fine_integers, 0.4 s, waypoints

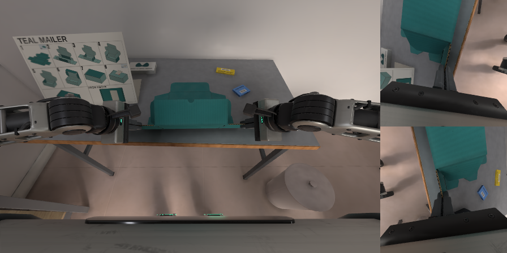R 381 -187 130, 46 25 -85, 88 1 48, 2. L 375 178 132, 47 -23 -85, -88 -1 -48, 2. Base. Head 0 56. Camera 111 0 520, 56 0 -83, 0 -100 0
38102,-18657,13036,19468,21048,7690,207,37477,17763,13176,-19702,20687,-7583,206,0,0,0,-16,9785

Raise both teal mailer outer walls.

38392,-18686,13452,20173,21510,6933,58,37672,17882,13615,-20302,21201,-6890,0,-5,0,1,-15,9779
